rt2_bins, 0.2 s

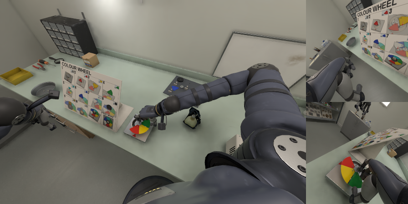R 420 -121 51, 3 9 -100, 65 75 9, 32, tips 16 15 107, 16 79 107, 6 45 63, -10 43 56, -22 42 51. L 520 259 179, 0 0 -100, -94 -34 0, 30, tips 16 -16 107, 16 -78 107, 6 -43 74, -10 -40 66, -21 -39 60. Head -24 50. Camera 120 -32 602, 59 -26 -77, -41 -91 0

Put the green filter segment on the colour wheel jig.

0 128 127 132 127 128 128 168 128 128 128 128 128 128 128 128 130 128 127 129 128 127 130 128 128 128 128 128 128 174 128 128 128 128 128 128 128 128 128 128 128 128 128 128 128 128 128
